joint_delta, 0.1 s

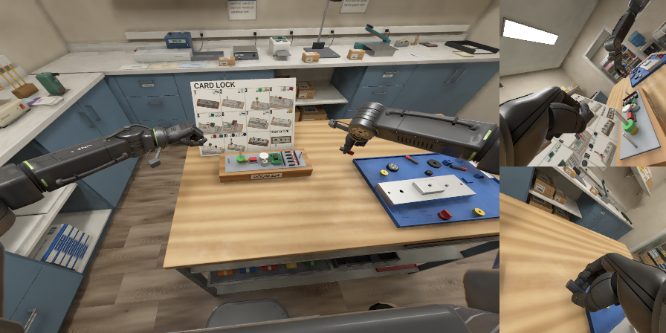R joints 104 63 -116 98 57 -70 88, 568 -397 120, -1 0 -100, 73 -68 -1, 10, tips 13 29 104, 20 51 106, 5 51 106, -9 36 47, -18 35 43. L joints 81 51 -96 86 -2 31 78, 597 106 171, 29 -62 -73, -24 69 -68, 0, tips 29 -54 85, 17 -35 54, 4 -34 54, -8 -32 49, -19 -32 46. Torso joints 781. Base. Head -5 48. Camera 133 -7 549, 66 -6 -75, -9 -100 0

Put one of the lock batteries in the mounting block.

R493468516506513547430490t500511496i499495498m500494498r500500499l500500500 Lt500499500i500500500m500500500r500500501l500501500 B500500500
